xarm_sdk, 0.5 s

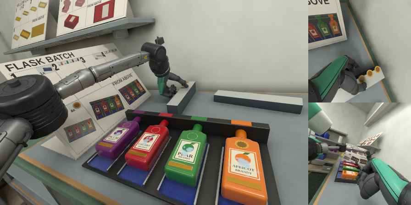R 444 -164 130, -18 70 -69, 33 71 63, 0, tips 21 44 80, 17 47 124, 6 44 75, -10 40 67, -22 39 60. L 790 238 52, 53 -58 -62, -16 -78 60, 27, tips 15 -18 124, 15 -76 125, 6 -44 74, -10 -40 66, -21 -39 60. Base. Head 29 7. Camera 244 44 274, 78 47 -42, 45 -88 -17
right.set_servo_cartesian([444.1, -163.5, 129.7, 137.9, -21.2, 172.7])
right.set_gripper_position(0)
right.move_thumb(20.7, 44.1, 80.5)
right.move_index(17.4, 47.5, 124.1)
right.move_middle(6.2, 43.7, 74.6)
right.move_ring(-9.6, 40.2, 66.5)
right.move_little(-22.2, 38.8, 59.5)
left.set_servo_cartesian([790.3, 238.4, 52.0, 135.7, -30.4, 14.7])
left.set_gripper_position(236)
left.move_thumb(15.1, -18.1, 124.0)
left.move_index(15.4, -75.8, 125.3)
left.move_middle(6.3, -43.7, 74.3)
left.move_ring(-9.5, -40.3, 66.3)
left.move_little(-21.3, -39.2, 59.9)
base.move(0.0, 0.0, 0.0)
head.move(28.6, 7.0)

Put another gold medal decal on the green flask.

right.move_thumb(21.2, 44.9, 80.9)
right.move_index(17.7, 46.8, 124.4)
right.move_middle(6.0, 43.1, 74.6)
right.move_ring(-9.6, 40.0, 67.3)
right.move_little(-22.1, 38.9, 59.6)
left.set_servo_cartesian([790.3, 242.6, 51.1, 135.7, -30.4, 14.7])
left.set_gripper_position(228)
left.move_thumb(15.1, -19.0, 125.0)
left.move_index(15.4, -75.6, 125.3)
left.move_middle(6.3, -43.5, 73.6)
left.move_ring(-9.5, -40.3, 66.4)
left.move_little(-21.1, -39.2, 60.0)
base.move(-0.2, 0.0, 0.0)
